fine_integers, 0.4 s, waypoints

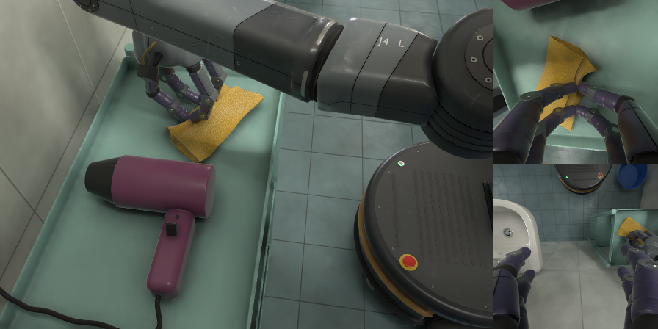R 679 -91 1123, 0 0 -100, 0 100 0, 151, tips 22 -87 176, 22 87 176, -22 87 176, -22 -87 176. L 702 205 824, -18 3 -98, 97 -14 -18, 0, tips 22 12 174, 22 -7 172, -22 -5 171, -22 8 172. Camera 538 698 1356, 9 -58 -81, -99 -15 -1
67950,-9088,112301,7,-31414,-3,15130,2211,-8742,17600,2211,8723,17606,-2211,8723,17606,-2211,-8722,17606,70236,20502,82366,-22697,-19566,1707,0,2182,1245,17361,2211,-675,17236,-2211,-544,17144,-2211,758,17194

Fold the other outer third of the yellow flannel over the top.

67978,-9085,112284,8,-31414,-2,15130,2211,-8739,17601,2211,8718,17607,-2211,8718,17607,-2211,-8719,17607,70488,20614,82142,-22465,-19956,1818,0,2182,-596,16467,2211,1906,15821,-2211,1729,15904,-2211,-1663,15868
